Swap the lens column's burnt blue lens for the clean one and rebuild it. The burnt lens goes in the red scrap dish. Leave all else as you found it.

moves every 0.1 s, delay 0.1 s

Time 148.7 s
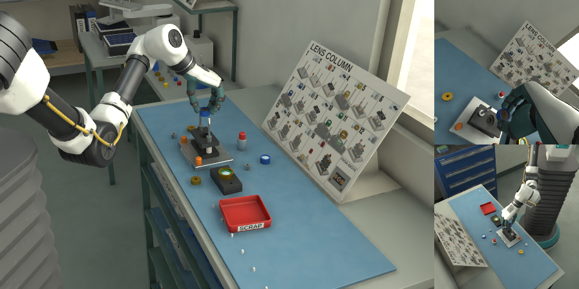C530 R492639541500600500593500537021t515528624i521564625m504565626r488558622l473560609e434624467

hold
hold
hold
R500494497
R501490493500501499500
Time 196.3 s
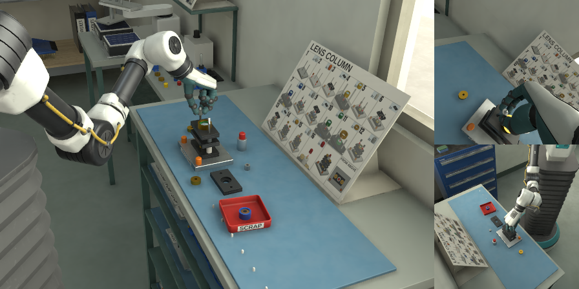C530 R489646548500600500585500552005t515537624i525556625m506558625r490542556l478541551e432624469

R499511499
R499505499t500507498i498496499m500497499r500501499
Rt500502500i499499500m500499500r500501500
R499499500t500499500i500501500m500501500r500499500
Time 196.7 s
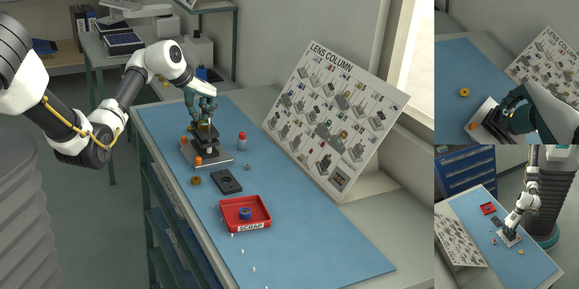C530 R489651548500600500585500552006t515537624i524557625m506558625r490543556l478541551e432625467

Rt500497500i501503500m500503500r500499500
Rt500495500i501505500m500505500
Rt500492500i500509500m500509500r500499504l500500503
Rt500494500i499506500m500505500l500499503
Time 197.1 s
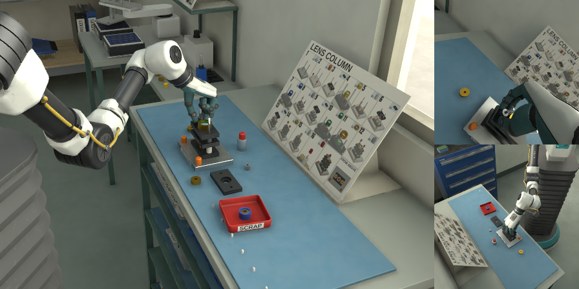C530 R489651548500600500585500552014t515532624i525561626m506562625r490542556l478541551e432625467

Rr500499508l501498506
Rl500499503
Rl500500503
Rr500500502l500500502
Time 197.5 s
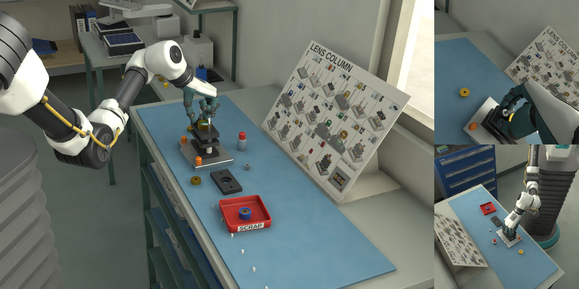C530 R489651548500600500585500552023t515528624i524566626m506566625r490540564l479540556e432625467

hold
Rr500500501
Rl500500501
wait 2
R498491499
R498483499l501499501
R499472499
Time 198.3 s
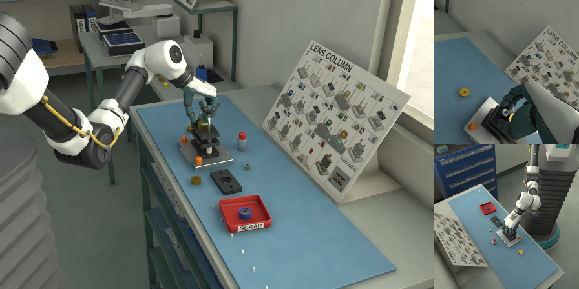C530 R489650548500600500585500552023t515528624i524566626m506566625r490540566l478540559e432625467

R500468499t501501500i500499500
R504469496t501506499i500497499m500498500r500500499l500500499
R509476491t500501500i500499500m500501500r499500500l500501500
R522484480499499500500m500499500r500500501
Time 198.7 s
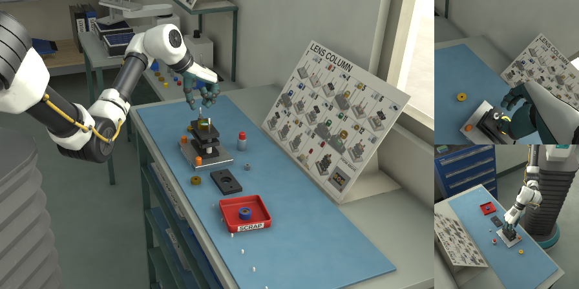C530 R489639548500600500585500552021t515529624i524565625m506566625r490540566l479539560e433623470

R534493471500498500500r500500501
R541503466500497500500
R541510465500497500500l500499500
R538518467500497500500
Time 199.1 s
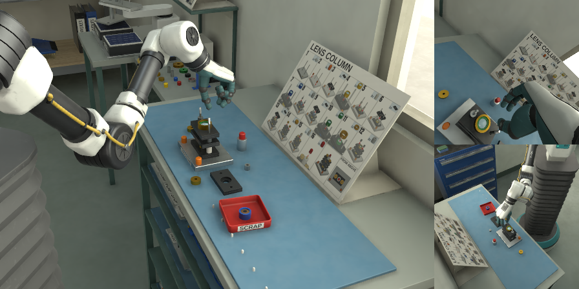C530 R502637538500600500584500554021t515529624i524565626m506565625r490540566l479540560e445624462

R534524471500497499500
R527530477
R521534482500498500500
R514538486500498500500
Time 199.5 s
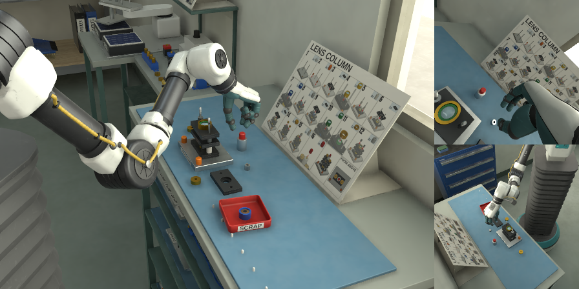C530 R516646526500600500582500557021t515529624i524565626m506565625r490540566l478539560e457626447

R509538490500498500500
R504532495
R501522498
R499510499
